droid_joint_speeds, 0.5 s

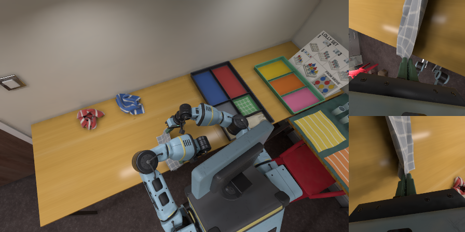R joints 121 7 -77 70 -83 75 -118, 581 96 895, 0 49 -87, 0 87 49, 2. L joints 149 11 -105 115 -67 100 97, 375 95 895, 0 49 -87, 1 -87 -49, 2. Torso joints 298. Base. Camera 179 275 1943, 41 -22 -89, -40 -92 4

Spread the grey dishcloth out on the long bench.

[-0.13, 0.20, 0.00, 0.18, -0.03, -0.08, -0.06, 1.00, -0.12, -0.25, -0.06, -0.18, -0.05, -0.03, 0.06, 1.00, 0.000, 0.000, 0.000, 0.000]
